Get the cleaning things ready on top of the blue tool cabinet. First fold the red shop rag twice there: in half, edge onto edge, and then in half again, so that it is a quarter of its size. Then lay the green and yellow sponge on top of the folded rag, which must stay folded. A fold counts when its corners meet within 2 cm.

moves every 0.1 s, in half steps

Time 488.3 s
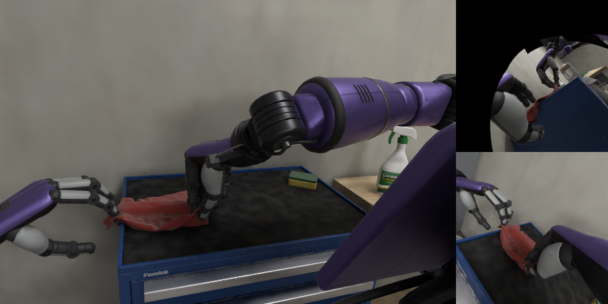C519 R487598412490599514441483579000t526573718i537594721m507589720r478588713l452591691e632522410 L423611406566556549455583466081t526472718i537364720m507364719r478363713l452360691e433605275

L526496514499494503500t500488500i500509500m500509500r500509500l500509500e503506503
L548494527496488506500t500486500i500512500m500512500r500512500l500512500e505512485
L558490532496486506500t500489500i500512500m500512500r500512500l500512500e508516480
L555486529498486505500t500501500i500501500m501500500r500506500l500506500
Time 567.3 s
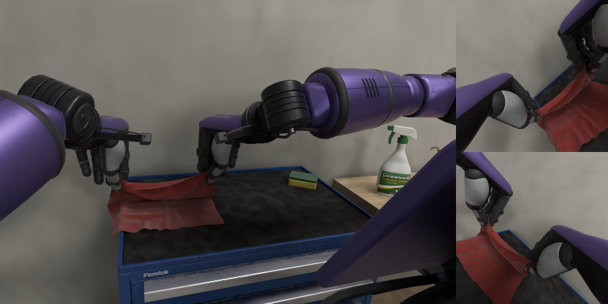C519 R490586436481594528451466580000t526573718i537593721m507589720r478588713l452591691e640518415 L431587422496594533511533406000t526430718i537407721m507411718r478412713l452408691e418563250

R508528463502500499500 L499528456504498499500e499438451
R510524464502500499500e494530502 L500522453e502436459
R510524464502500499500e494550506 L501520455502500499500
R510526462502500499500e495558510 L504518458504500501500
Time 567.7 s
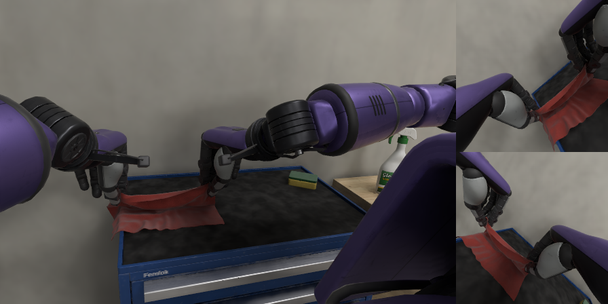C519 R492591429480593531451464579000t526573718i537593721m507589720r478588713l452591691e639523415 L432592414496593535511536407000t526430718i537407721m507411718r478412713l452408691e419536234

R510526458502500499500 L508522457
R513524455502500499500 L510520452503498501500
R512512462 L509510461
R508506476 L507506474
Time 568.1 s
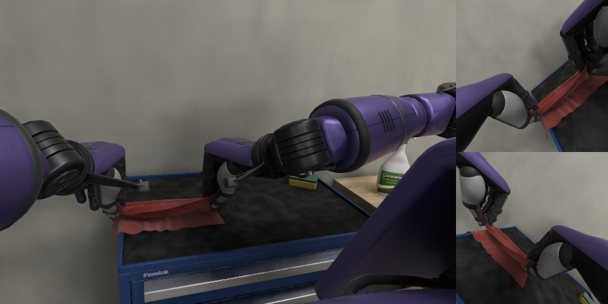C519 R494595421479592533452461579000t526573718i537593721m507589720r478588713l452591691e638527415 L434596406495592539511539409000t526430718i537407721m507411718r478412713l452408691e425517226

R502504489 L503504490496500499500
Re501520504
hold
hold
